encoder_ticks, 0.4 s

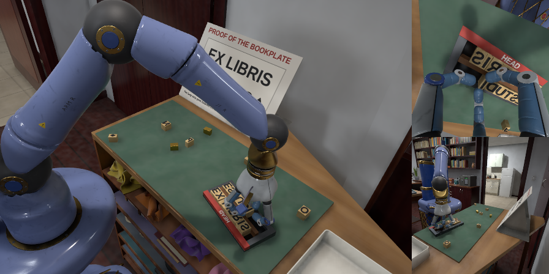R joints 26 34 -12 97 9 50 -124, 454 -278 35, -1 1 -100, 14 99 1, 23, tips 0 -18 130, 19 7 132, -19 7 132. Torso joints 452. Base. Camera 55 -555 642, 51 59 -62, 77 -64 4
2349,2439,1913,3155,2148,2617,640,23,0,-18,130,19,7,132,-19,7,132,452,0,0,2048

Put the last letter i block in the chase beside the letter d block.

2349,2438,1913,3155,2148,2617,641,29,0,-23,133,21,11,133,-20,11,132,452,0,0,2048
